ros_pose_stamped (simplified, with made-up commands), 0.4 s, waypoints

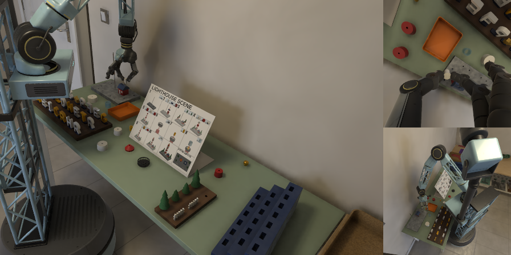R 422 378 197, -6 2 -100, -89 44 6, 12, tips 0 -19 176, 30 94 176, 0 17 177, -30 95 176. Base. Camera 331 -1312 951, 24 81 -54, 97 -24 8
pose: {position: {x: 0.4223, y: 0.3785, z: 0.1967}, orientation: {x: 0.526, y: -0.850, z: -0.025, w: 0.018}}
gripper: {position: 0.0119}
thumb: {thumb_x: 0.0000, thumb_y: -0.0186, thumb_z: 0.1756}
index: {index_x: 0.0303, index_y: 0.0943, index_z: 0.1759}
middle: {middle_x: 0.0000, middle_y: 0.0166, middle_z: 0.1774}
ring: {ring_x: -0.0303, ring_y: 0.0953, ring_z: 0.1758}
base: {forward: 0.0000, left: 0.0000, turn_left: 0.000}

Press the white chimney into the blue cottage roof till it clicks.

pose: {position: {x: 0.4202, y: 0.4870, z: 0.1657}, orientation: {x: 0.613, y: -0.790, z: -0.024, w: 0.018}}
gripper: {position: 0.0000}
thumb: {thumb_x: 0.0000, thumb_y: -0.0061, thumb_z: 0.1705}
index: {index_x: 0.0303, index_y: 0.0948, index_z: 0.1757}
middle: {middle_x: 0.0000, middle_y: -0.0027, middle_z: 0.1689}
ring: {ring_x: -0.0303, ring_y: 0.0949, ring_z: 0.1760}
base: {forward: 0.0001, left: 0.0000, turn_left: 0.000}
